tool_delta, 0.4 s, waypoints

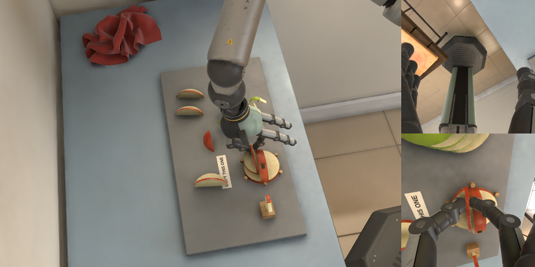R 25 1213 751, 21 98 2, 97 -21 14, 0, tips 0 -10 145, 23 94 136, 0 8 147, -23 94 136. L 308 937 271, 0 100 0, -82 0 57, 126, tips 0 76 145, 23 -74 147, 0 -74 147, -23 -74 147. Base. Camera 1270, -6 84 54, 100 8 0

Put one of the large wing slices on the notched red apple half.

R500500499500500501504t500496500i500500500m500503499r500500500 L500500500500500500500 B500500500
